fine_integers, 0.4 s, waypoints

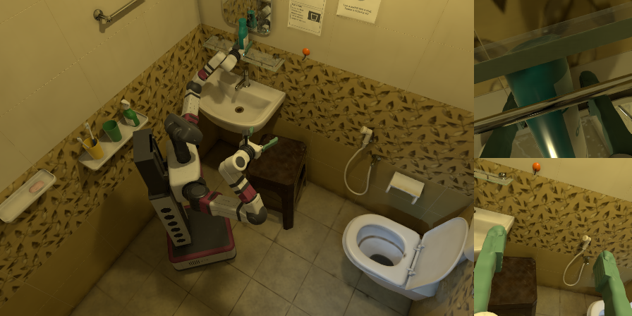R 407 -116 1196, 69 69 -21, 70 -71 -1, 100. L 493 638 1121, 61 79 0, -79 61 0, 61. Camera 178 -980 2260, 8 59 -81, 98 -21 -6
40722,-11605,119573,-19696,-8068,-15861,9969,49259,63806,112138,-7168,14505,7170,6065

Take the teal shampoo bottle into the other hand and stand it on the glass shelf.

40685,-11665,119590,-19691,-8057,-15869,9968,48909,63468,112317,-7168,14501,7169,6990
